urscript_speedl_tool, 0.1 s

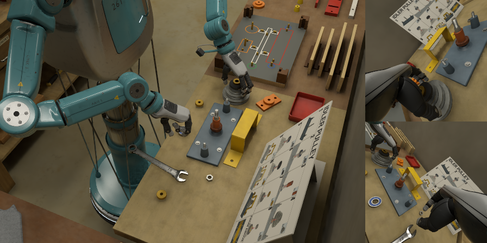R -51 883 748, 0 100 0, 100 0 -6, 11, tips 15 28 124, 15 65 125, 6 43 74. L 148 990 1048, 0 100 0, -72 0 69, 72, tips 15 -3 124, 24 -90 126, 6 -91 125. Base. Camera 1899, -3 74 67, 100 4 0

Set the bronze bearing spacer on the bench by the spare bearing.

speedl(in_tool([0.000, 0.000, 0.000, 0.00, 0.00, 0.00]), a=5) # right
rq_move(224) # right
set_thumb([0.000, 0.000, 0.000]) # right
set_index([0.000, 0.000, 0.000]) # right
set_middle([0.000, 0.000, 0.000]) # right
speedl(in_tool([0.005, -0.009, -0.119, 0.00, 0.00, 0.00]), a=5) # left
rq_move(65) # left
set_thumb([0.000, 0.000, 0.000]) # left
set_index([0.000, 0.000, 0.000]) # left
set_middle([0.000, 0.000, 0.000]) # left
set_base([0.000, 0.000, 0.00])
